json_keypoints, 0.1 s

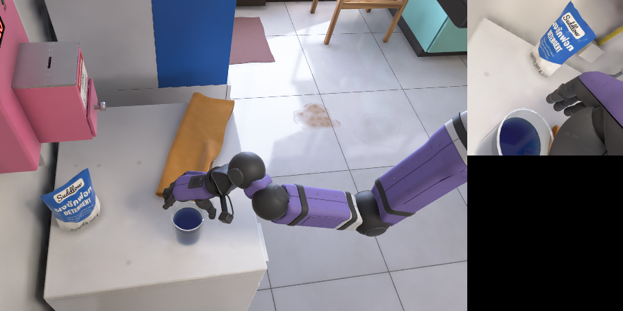R 504 -105 136, 0 -1 -100, 94 -35 1, 93, tips 15 -10 122, 21 103 119, 4 105 123, -13 105 119, -28 101 98. Base. Camera 544 344 1009, -16 -56 -81, -98 15 9
{"arm": {"points": [503.5, -103.8, 256.3, 451.2, -85.3, 135.9, 557.0, -125.1, 136.8], "thumb": [14.9, -9.8, 122.0], "index": [20.9, 103.4, 119.0], "middle": [3.6, 104.5, 123.2], "ring": [-12.9, 105.3, 118.9], "little": [-27.9, 101.4, 98.5]}, "base": [0.0, 0.0, 0.000]}

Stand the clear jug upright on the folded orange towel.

{"arm": {"points": [506.9, -102.5, 255.6, 453.8, -81.7, 135.9, 559.1, -122.9, 135.3], "thumb": [15.0, -9.7, 122.0], "index": [20.9, 103.2, 119.3], "middle": [3.7, 104.2, 123.1], "little": [-27.9, 101.4, 98.3]}, "base": [0.1, -0.1, 0.000]}
